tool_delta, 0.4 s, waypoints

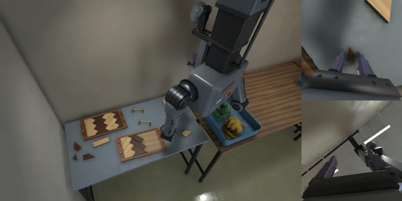R 370 748 1132, -21 -98 4, -69 12 -72, 94. L 259 1271 987, 0 100 0, -100 0 9, 43. Camera 1305, 3 75 66, 100 -4 0

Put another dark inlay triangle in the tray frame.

L496501507500500501503
